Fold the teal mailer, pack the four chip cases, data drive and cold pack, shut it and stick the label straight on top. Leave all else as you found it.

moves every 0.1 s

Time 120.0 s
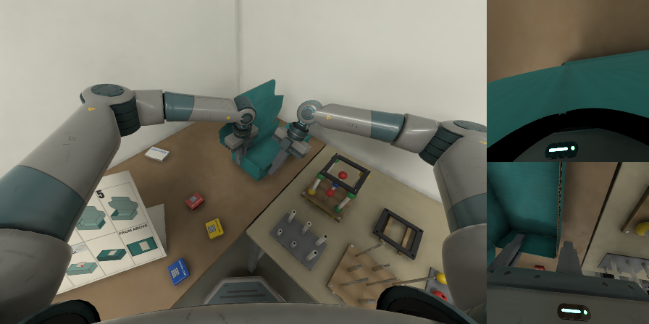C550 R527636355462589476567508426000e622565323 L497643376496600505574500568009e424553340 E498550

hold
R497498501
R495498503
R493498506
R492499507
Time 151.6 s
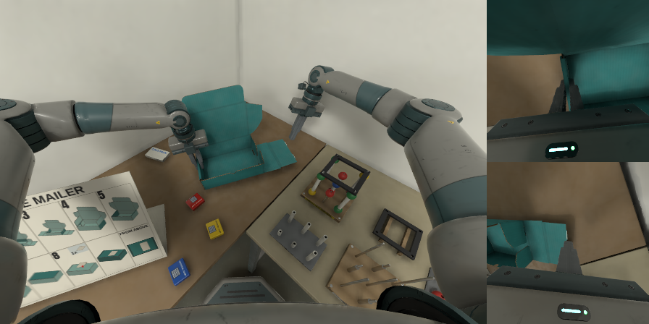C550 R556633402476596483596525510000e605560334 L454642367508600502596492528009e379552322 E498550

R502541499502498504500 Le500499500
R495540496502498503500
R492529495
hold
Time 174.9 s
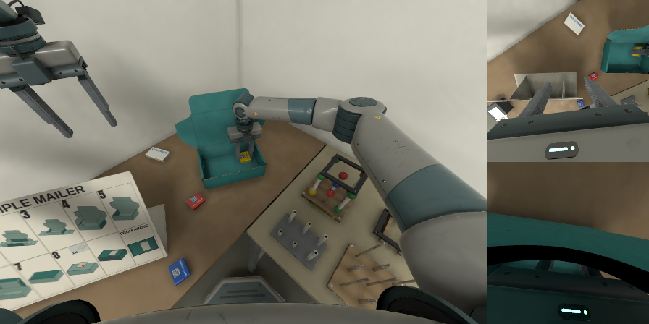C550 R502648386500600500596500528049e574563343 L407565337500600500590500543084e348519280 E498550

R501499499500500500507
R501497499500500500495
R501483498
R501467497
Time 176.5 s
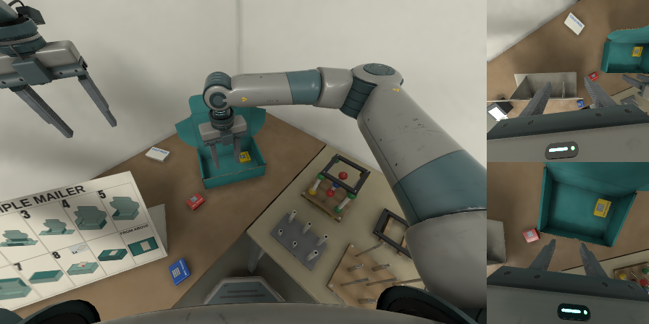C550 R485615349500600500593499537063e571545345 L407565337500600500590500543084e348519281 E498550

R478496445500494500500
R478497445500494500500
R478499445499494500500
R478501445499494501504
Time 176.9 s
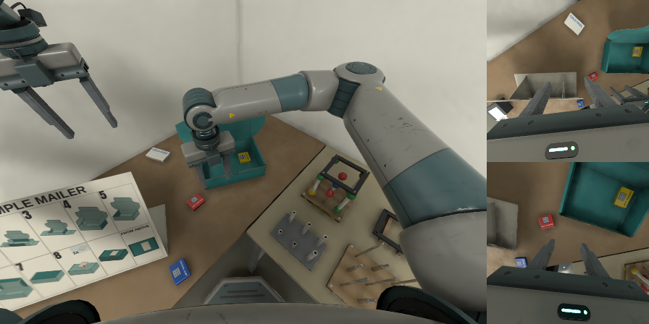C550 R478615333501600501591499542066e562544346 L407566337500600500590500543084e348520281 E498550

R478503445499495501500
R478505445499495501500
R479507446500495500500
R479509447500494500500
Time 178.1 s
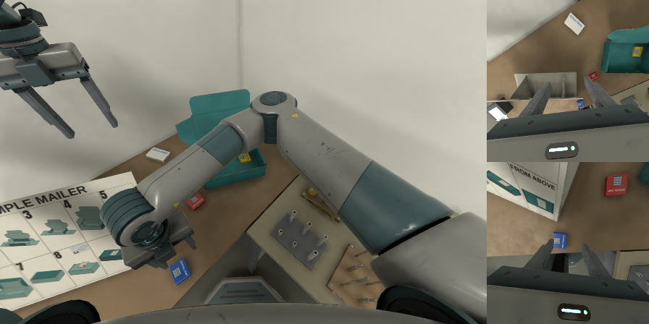C550 R456631279500600500582500557071e519556337 L408566337500600500590500543084e348519281 E498550

R490540474
R495530485
R499516494
hold
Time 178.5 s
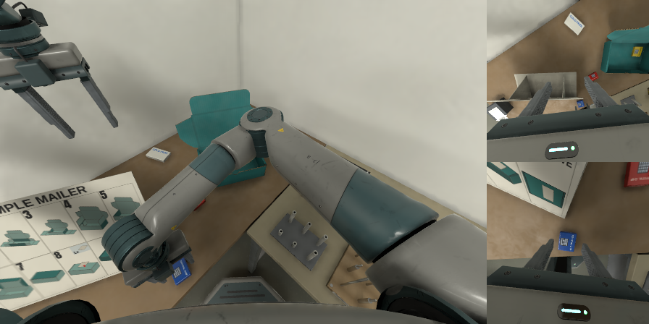C550 R453641274500600500582500557071e513563333 L408566338500600500590500543084e348519281 E498550

hold
hold
hold
R500507499498500499500
R500514500497500498500
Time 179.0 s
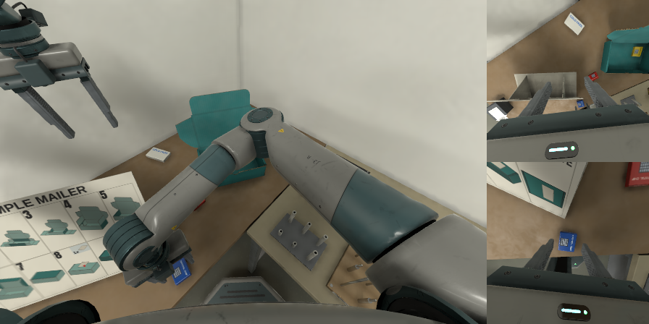C550 R453642274500600499582500557071e513564333 L408566338500600500590500543084e348519281 E498550

R500521500496500497500
R501521499496500497500
R501515498497500498500
hold
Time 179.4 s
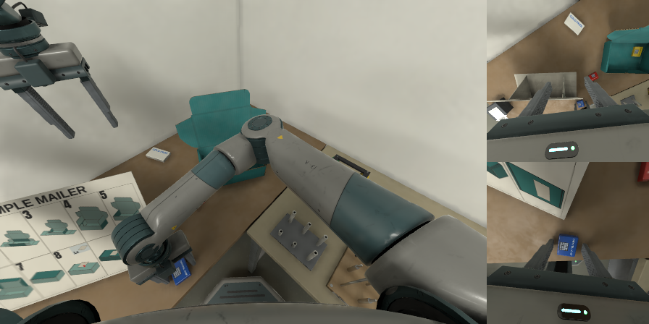C550 R453649274504600494582500557071e514569332 L408566338500600500590500543084e348519281 E498550

R501502499
hold
R501499499500500500500
R501499499500500500495
hold
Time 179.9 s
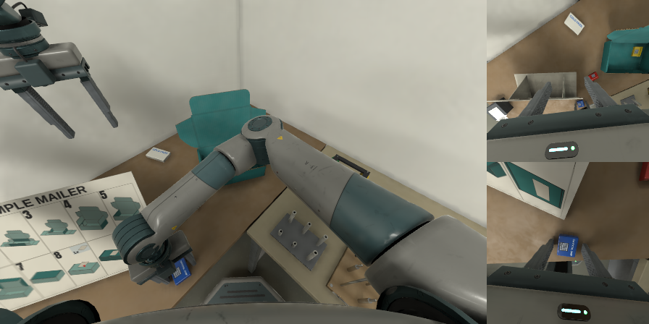C550 R453649274504600494582500557066e514569332 L408566338500600500590500543084e348519281 E498550

R500499499500500500495
hold
R501499499500500500495
hold
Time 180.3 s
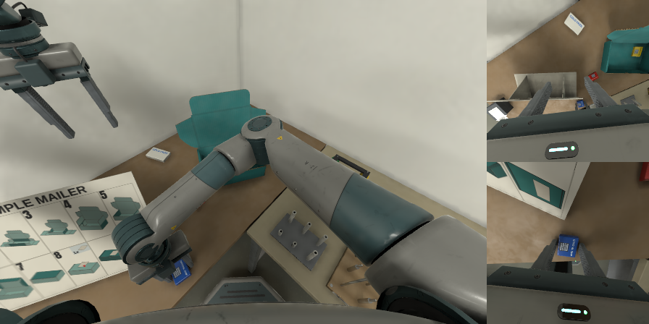C550 R453649274504600494582500557056e514569332 L408566338500600500590500543084e348519281 E498550

R501499499500500500495
hold
R501499499500500500495
hold
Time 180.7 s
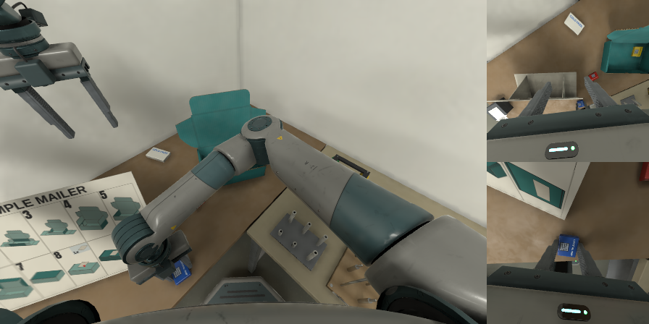C550 R453649274504600494582500557047e514569332 L408566338500600500590500543084e348519281 E498550

R501500499500500500495
hold
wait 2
R501487500
R501473501
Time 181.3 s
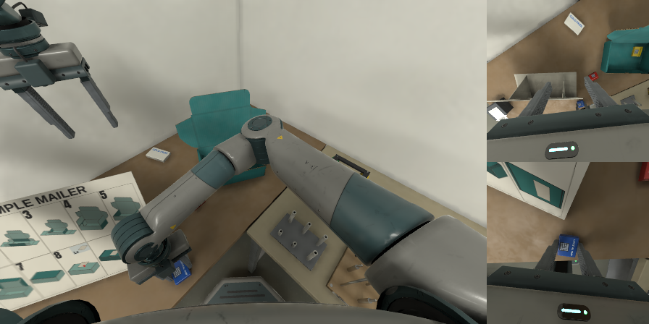C550 R453647274504600494582500557047e514569332 L408566338500600500590500543084e348519281 E498550

R504458505
R507452510
R512452518
R516456527
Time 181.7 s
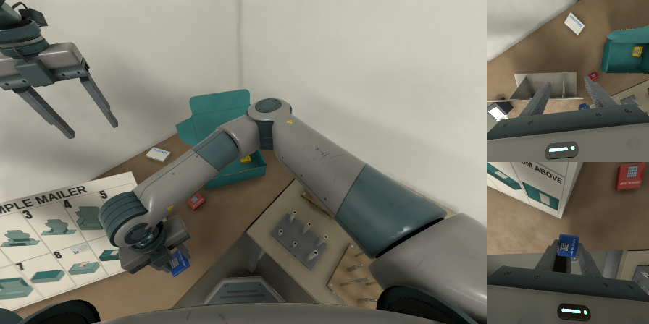C550 R455632279504600494582500557047e517559336 L408566338500600500590500543084e348519281 E498550

R519462533500501500500
R521467538500503500500
R522473541500504500500
R524477543500504500500
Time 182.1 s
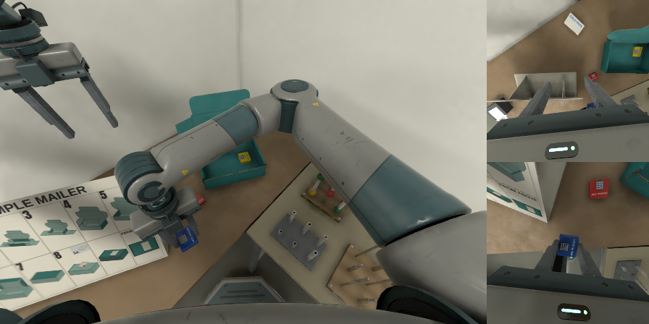C550 R461622290504600494584501555047e529551341 L408566338500600500590500543084e348519281 E498550

R525482544501505500500
R526484545501505500500
R527487546501506499500
R528489547500506499500
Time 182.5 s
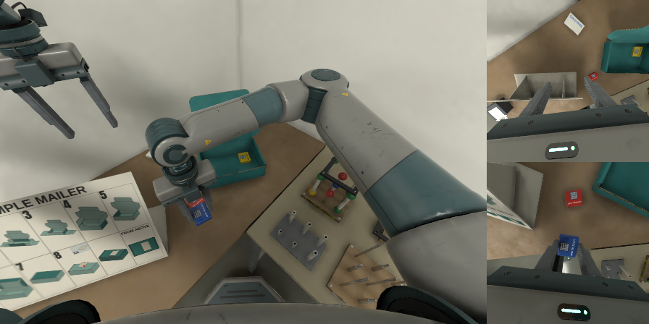C550 R470616307503600494587500549047e544547345 L407566337500600500590500543084e348519281 E498550

R528491548500506500500
R527493547500506500500
R527495547501506500500
R527497546501506500500
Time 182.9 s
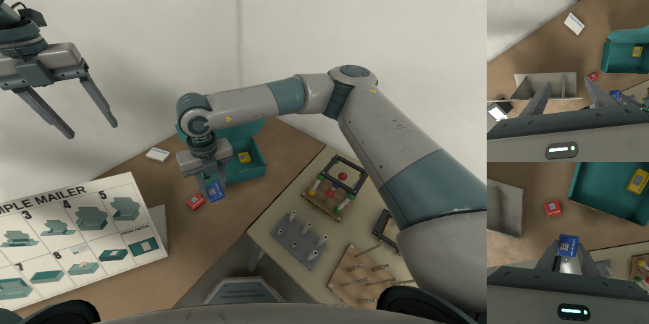C550 R478614322503600493590500544047e559546346 L407566337500600500590500543084e348519281 E498550

R527497547501506500500
R527499547500506500500
R527502548500506500500
R528506548501506500500
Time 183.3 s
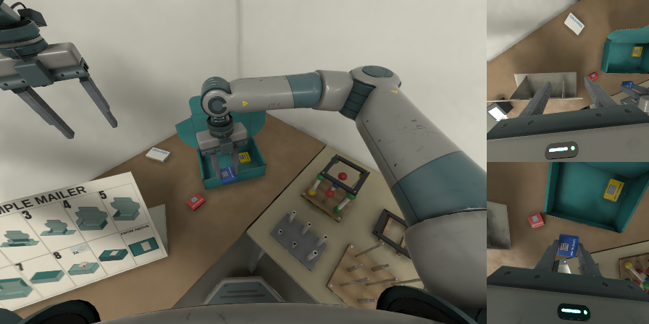C550 R488614340502600492593501537047e571546345 L407566337500600500590500543084e348520281 E498550

R528509548501506500500
R528511547501505500500
R527516546501505500500
R527521544501504500500
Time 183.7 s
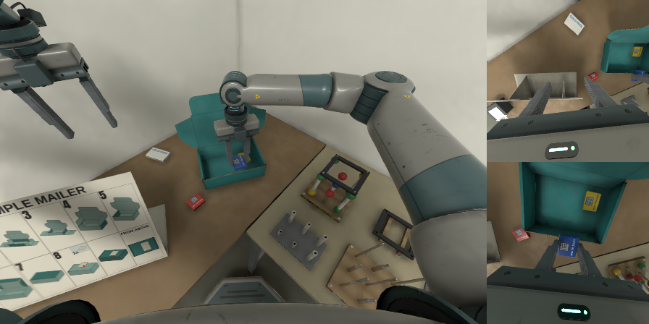C550 R497619357502600493595501530047e579548344 L407566337500600500590500543084e348520281 E498550

R525527541501503500500
R523532538501502500500
R518539531
R513544524
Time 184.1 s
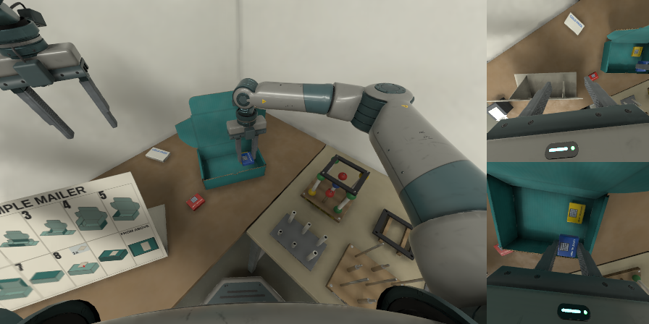C550 R504628368502600492596501528047e582554343 L407566337500600500590500543084e347520280 E498550

R508546515
R505543508
R503537502
R502529500
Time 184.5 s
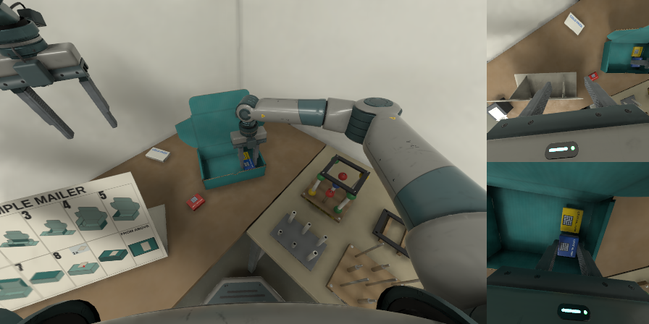C550 R506644372502600493596500528047e581563342 L407566337500600500590500543084e347520280 E498550

R502517499
R501507499
hold
hold
hold
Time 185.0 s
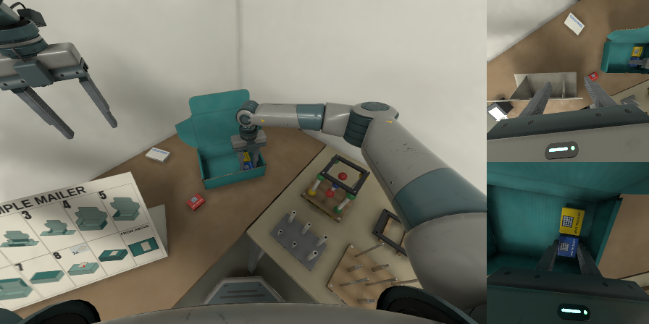C550 R506648373502600493596500528047e581565342 L407566337500600500590500543084e347520280 E498550

R501499499500500500514
R501499499500500500507
hold
hold
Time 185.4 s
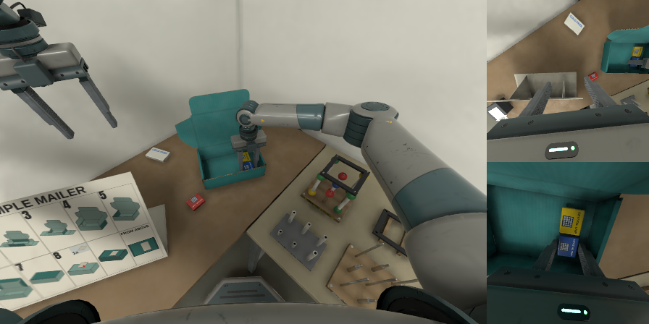C550 R506648372502600493596500528054e581565342 L407566337500600500590500543084e347520280 E498550

R501491499
R501477499
R499461498
R496450496e498470505
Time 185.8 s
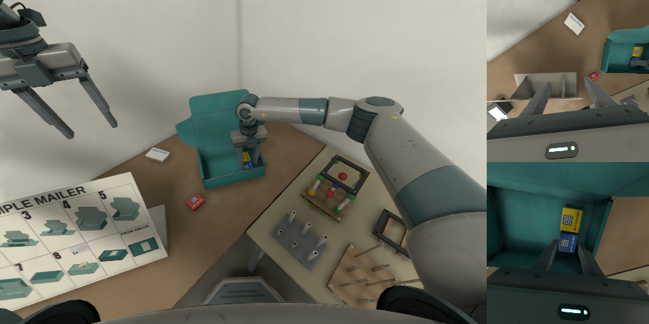C550 R506640372502600493596500528054e582562342 L407566337500600500590500543084e347520280 E498550

R491446492
R485446488500499500500
R478452481500497500504
R472459475500493500500
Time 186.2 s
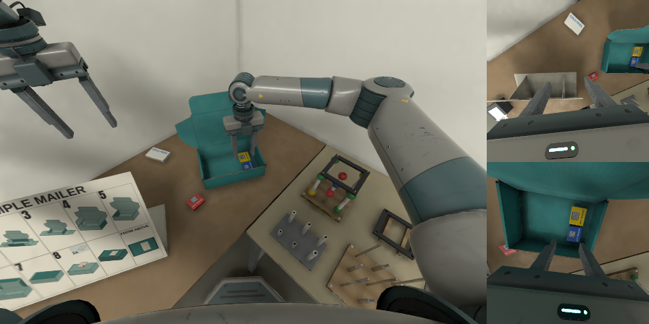C550 R500623368502600494595500530058e580551344 L407565337500600500590500543084e347519280 E498550

R466468469500489501503
R461476466501486501500
R458485464501484501504
R456492462502483502500
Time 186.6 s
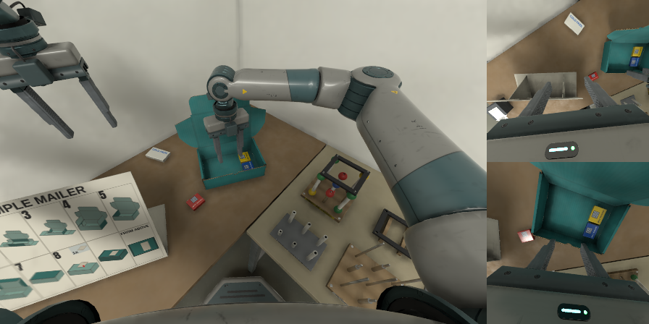C550 R486615357502600496589500545065e571546345 L407566337500600500590500543084e348519281 E498550

R456499462502482502503
R456506462502482502500
R457512463502483501500
R459519464502484501500
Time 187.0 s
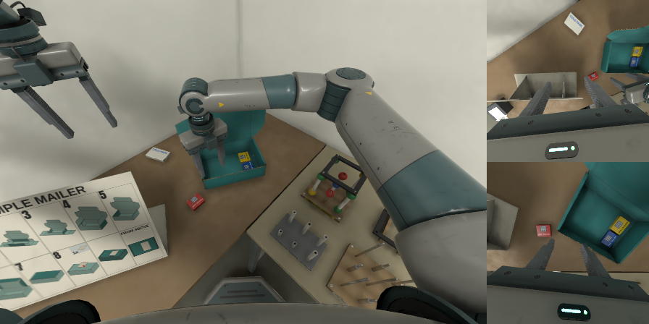C550 R471617345501600498578500563068e558547346 L407566337500600500590500543084e348519281 E498550

R461525465501485501500
R464532467501488501500
R469538471501491501500
R474542478501495501500
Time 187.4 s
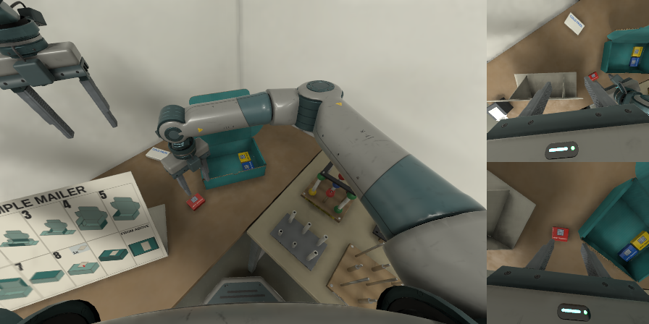C550 R460627335501600500569500572068e544553344 L407566337500600500590500543084e348519281 E498550

R481546484
R488546490
R494543494
R499535496
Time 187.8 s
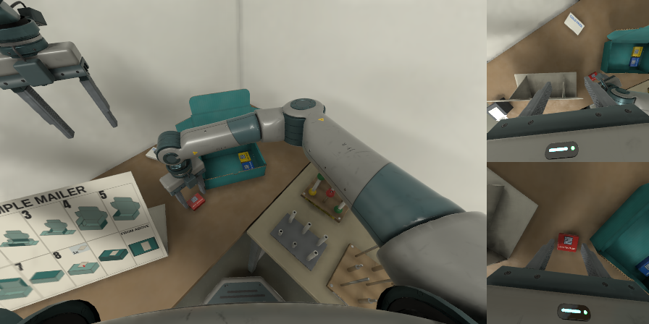C550 R455644331501600500568500574068e538563342 L408566337500600500590500543084e348519281 E498550

R501524498
R502512499
R501504499
hold
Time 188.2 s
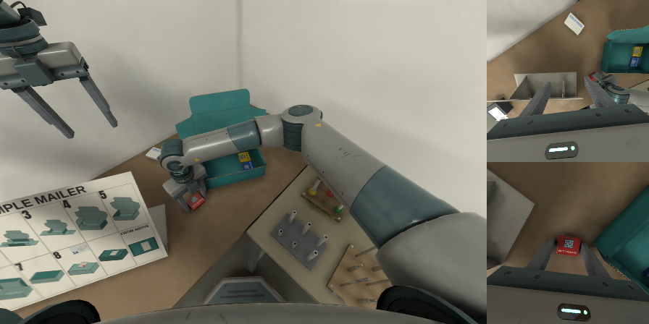C550 R455649331500600500568500574068e538567341 L407566337500600500590500543084e348519281 E498550

hold
R501499499500500500495
hold
R501499499500500500495
hold
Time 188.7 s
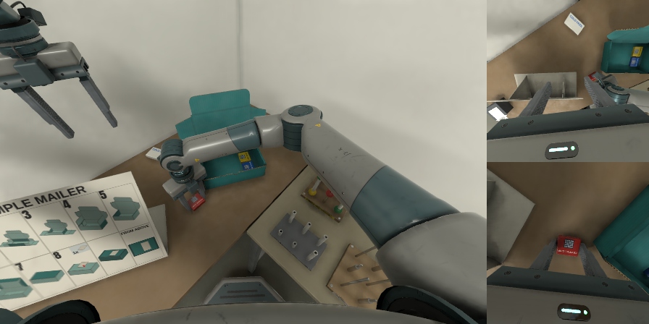C550 R455649331500600500568500574059e538567341 L407566337500600500590500543084e348519281 E498550

R501499499500500500495
hold
R501499500500500500495
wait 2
R501499499
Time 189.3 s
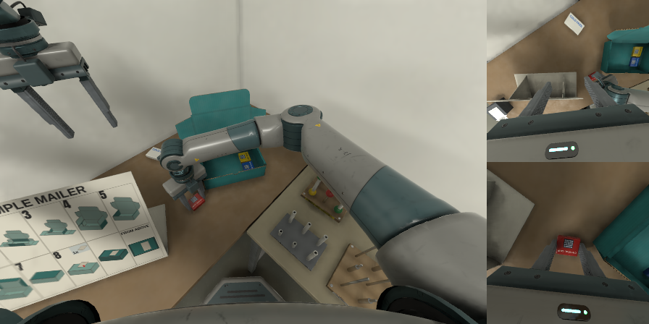C550 R455649331501600500568500574055e538567341 L407566337500600500590500543084e348519281 E498550

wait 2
R501487499
R502473499
R504458502
R506451504
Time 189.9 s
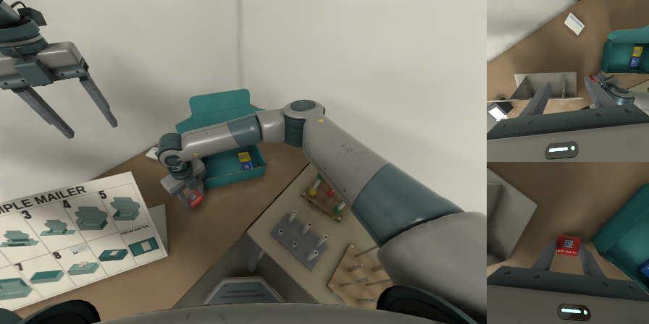C550 R455642331500600500568500574055e539563342 L407566337500600500590500543084e348519281 E498550

R509449512
R512450518500501500500
R517454525500505500500
R522459531500509500500
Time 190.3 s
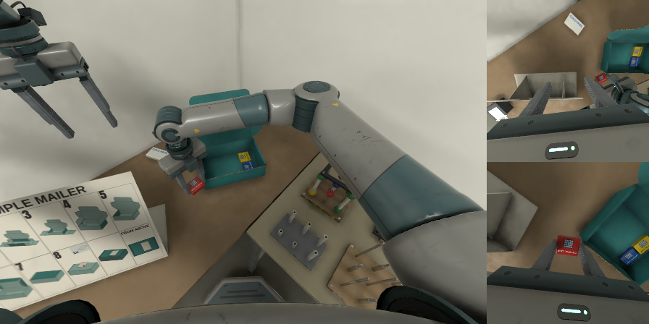C550 R458626337500600500569500573055e543552344 L407566337500600500590500543084e348519281 E498550

R525465536500513500500
R526472540500516500500
R528480542500518500500
R529487544500519500500
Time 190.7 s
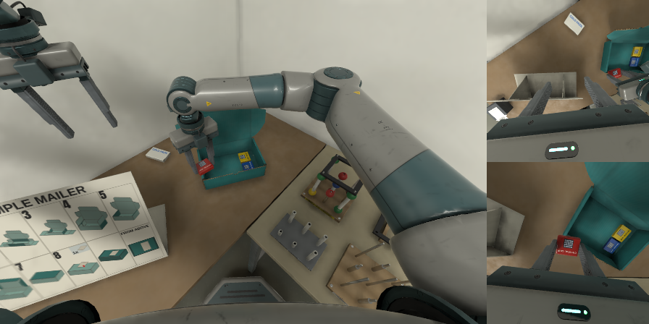C550 R467616350500600499580500560055e552546346 L407566337500600500590500543084e348519281 E498550

R530494546500519500500
R530501546501519500500
R529511545501518500500
R527520543501517500500
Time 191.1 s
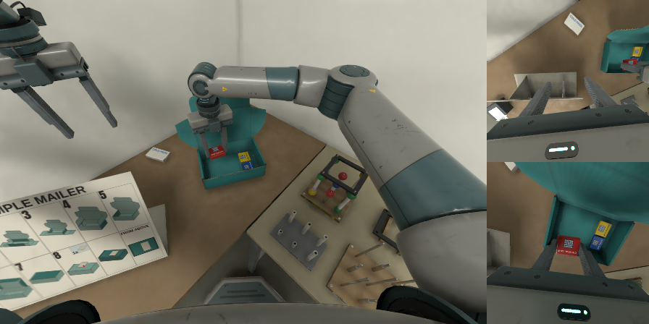C550 R476615366500600499592500540055e560546346 L407566337500600500590500543084e348519281 E498550

R524530537500513500500
R521538531501509500500
R516546523
R511549517
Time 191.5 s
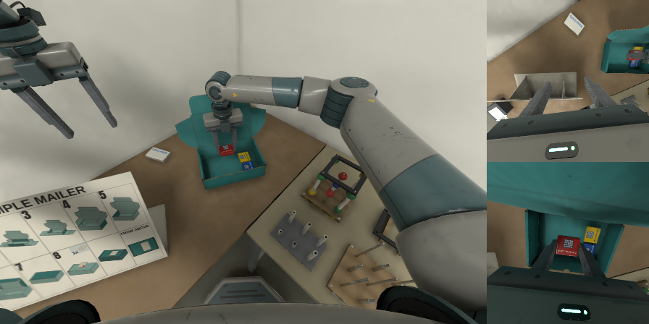C550 R483628377500600499596500528055e562553345 L407566337500600500590500543084e348519280 E498550

R507548510
R504544504
R502538500
R502530499
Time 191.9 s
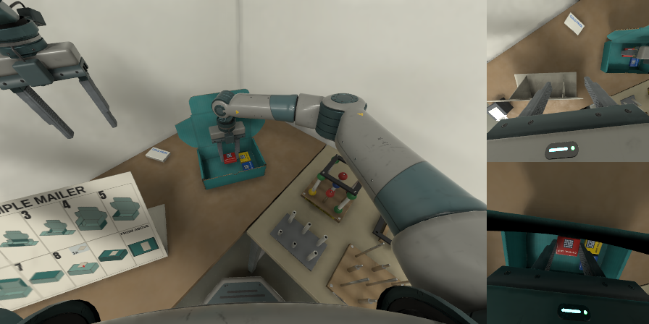C550 R485644380500600499596500528055e562562344 L407566337500600500590500543084e348519280 E498550

R501518499
hold
hold
hold
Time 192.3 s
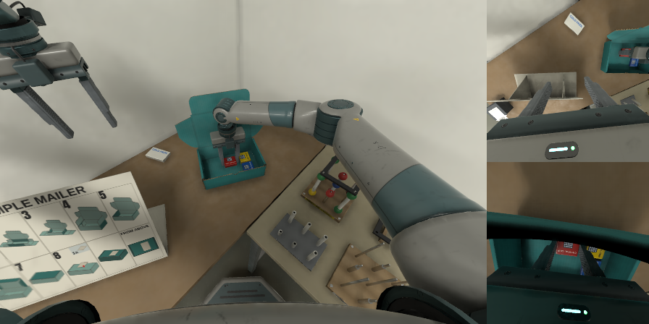C550 R485648380500600500596500528055e561565344 L407566337500600500590500543084e348519280 E498550

R501499499500500500514
R501499499500500500505
R502496499500500500495
R502483499
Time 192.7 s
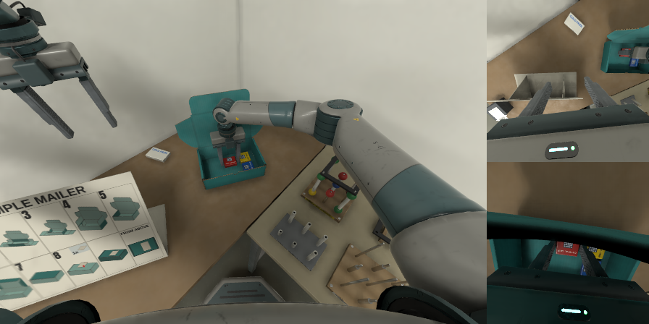C550 R485648380500600500596500528062e561565344 L407566337500600500590500543084e348519281 E498550

R503467499500500500496
R502453498
R502447496500501500500
R503445495500502500500
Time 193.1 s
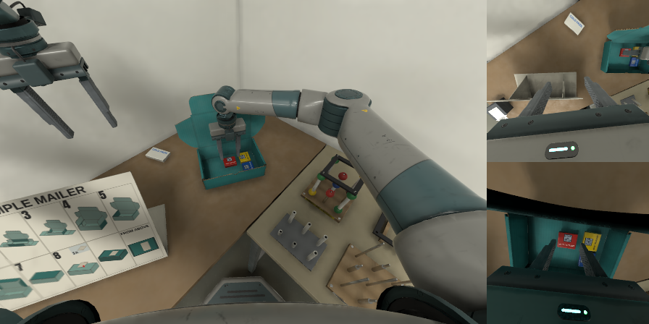C550 R486635380500600500596500528060e563557345 L407566337500600500590500543084e348519280 E498550

R505445493
R508446490499502500500
R510446486499503500503
R513447482500503500500
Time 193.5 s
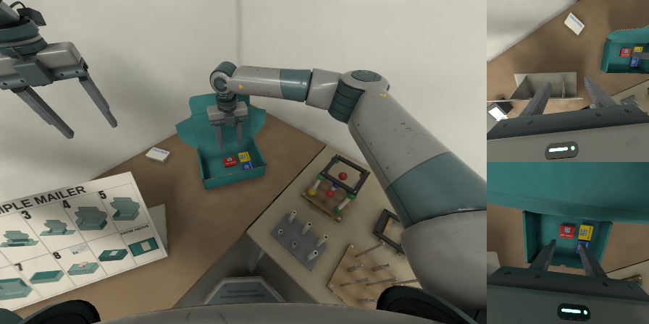C550 R487619378500600500597500526060e567547346 L407566337500600500590500543084e348519280 E498550

R516449479500504500505
R519453475500504500500
R521457472499504500504
R522460469499504500500
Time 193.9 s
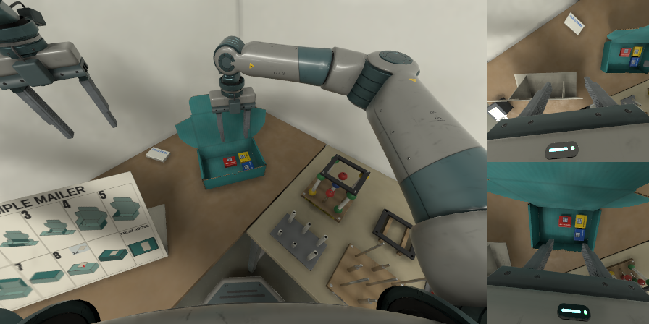C550 R493601370500600501598500521072e575537345 L407566337500600500590500543084e348519281 E498550

R523463468499504500505
R525464468499505499500
R527466467499505499500
R528467466499505500500
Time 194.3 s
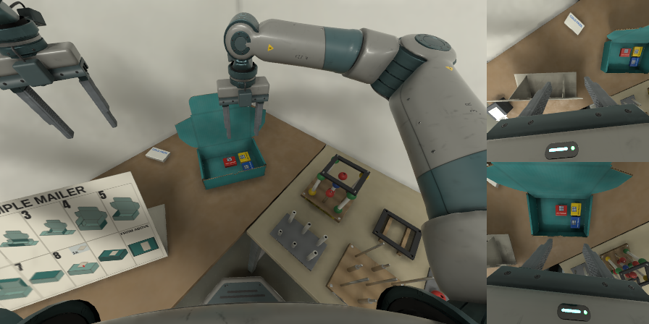C550 R501588359500600501599500516077e584530342 L407566337500600500590500543084e348519281 E498550

R530469465499505500500e529480489
R530468467499504500500
R528468471499503500500
R520477480
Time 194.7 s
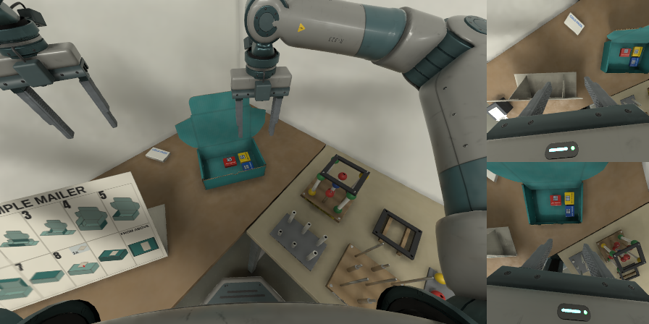C550 R510578349500600501599500511077e594523338 L407566337500600500590500543084e347520281 E498550

R511488489
hold
hold
hold
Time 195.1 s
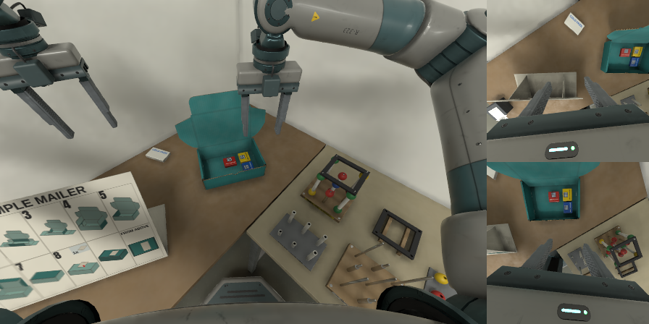C550 R513575346500600500599500510077e596522337 L407566337500600500590500543084e347520281 E498550

hold
B499502505
B496505514
B493508525
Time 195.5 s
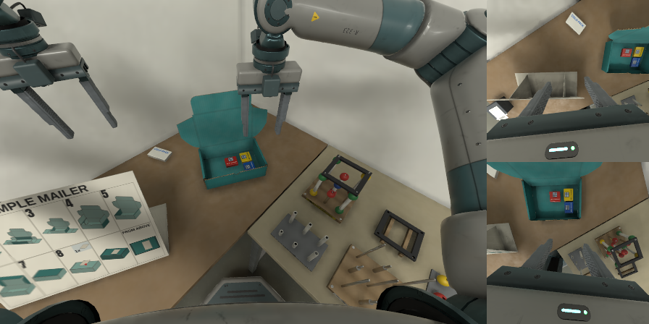C550 R513575346499600500599501510077e595522336 L407566337500600500590500543084e346520280 E498550

L498500497500500500500 B490512535
B487515545
B484518554
B481520563
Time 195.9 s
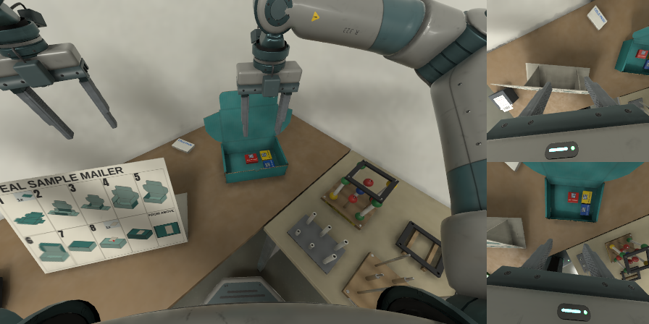C550 R513575346500600500599500510077e596522336 L407566337500600500590501543084e347520280 E498550

B479522570
B478524575
B477525579
B475526583
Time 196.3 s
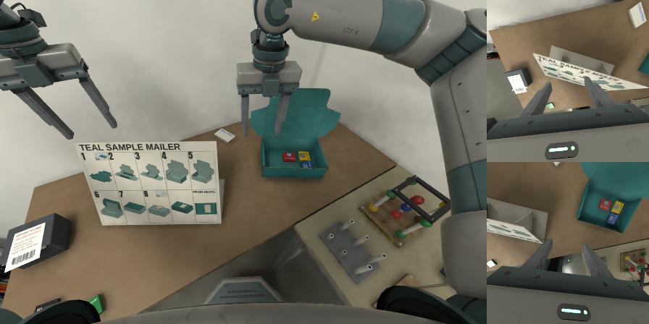C550 R513575346500600500599500510077e596522337 L407566337500600500590500543084e347520280 E498550

B474527585
B475527585
B475527583
L502498499 B475526581
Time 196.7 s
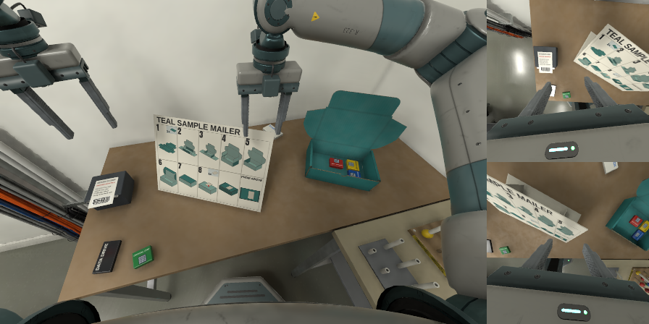C550 R513575346500600500599500510077e597522337 L407566337500600500590500543084e348520280 E498550

B477525578
B479522573
B481521566
B483519558
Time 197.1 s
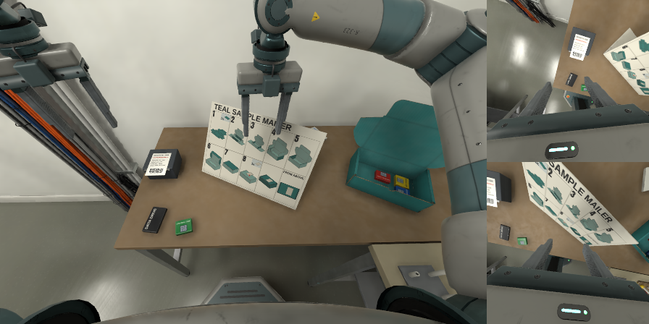C550 R513575346500600500599500510077e597522337 L407566337500600500590500543084e348519281 E498550

B486516549
B488513540
B491510530
B494507520
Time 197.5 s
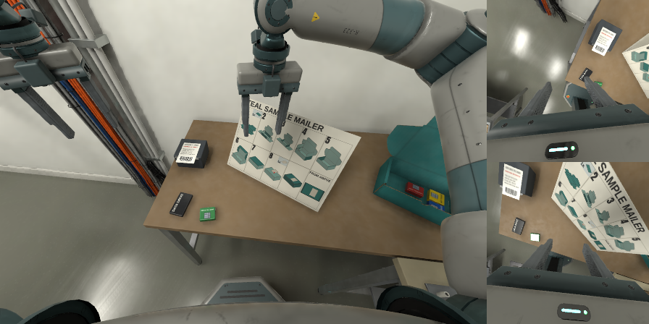C550 R513575346500600500599500510077e596522338 L407566337500600500590500543084e347519279 E498550

hold
hold
hold
hold
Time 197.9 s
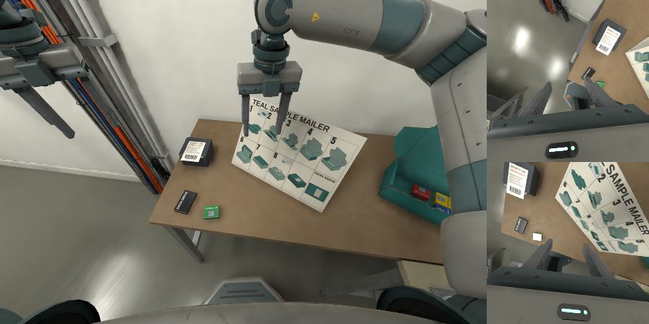C550 R513575346500600500599500510077e597522337 L407566338500600500590500543084e348519281 E498550

hold
hold
L511513496500503500503
L522527496500507500500
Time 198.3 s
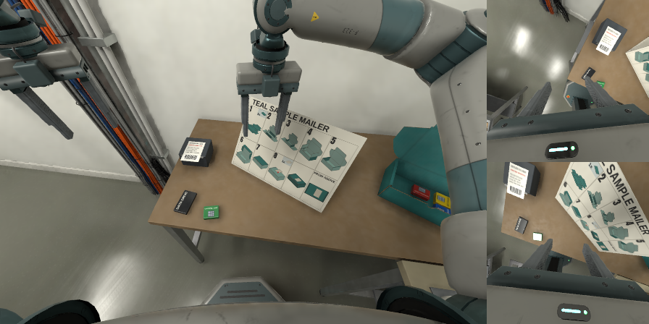C550 R513575346500600500599500510077e597522337 L408566337500600500590500543087e348520281 E498550

R503500500 L531540494500512500495
L533543494500514500500
L533545492500515500500e508512519
L533545492500516500500
